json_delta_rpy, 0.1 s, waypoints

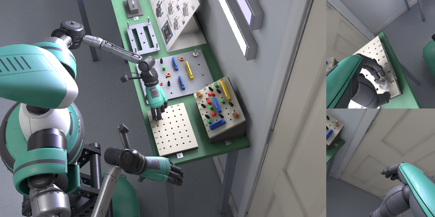R 350 -224 341, 0 0 -100, 100 0 0, 96, tips 15 -12 123, 21 106 124, 4 106 125, -13 107 122, -28 104 102. L 370 212 28, -1 -1 -100, -19 98 -1, 34, tips 15 -22 124, 24 -71 125, 6 -71 125, -10 -40 66, -21 -39 59. Base. Camera 336 -831 1652, 4 55 -84, 99 -14 -4

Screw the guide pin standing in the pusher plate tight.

{"right": {"position": {"x": 0.4, "y": 0.1, "z": -0.2}, "rotation": {"roll": 0.0, "pitch": 0.1, "yaw": 0.0}, "thumb": {"thumb_x": 0.0, "thumb_y": 0.1, "thumb_z": 0.0}}, "left": {"position": {"x": 0.2, "y": -0.8, "z": 0.4}, "rotation": {"roll": 0.0, "pitch": 0.0, "yaw": 15.5}, "thumb": {"thumb_x": 0.2, "thumb_y": -0.1, "thumb_z": 0.0}, "ring": {"ring_x": 0.0, "ring_y": 0.1, "ring_z": -0.5}, "little": {"little_x": 0.1, "little_y": -0.1, "little_z": -0.2}}, "base": {"forward": 0.0, "left": 0.1, "turn_left": 0.0}}
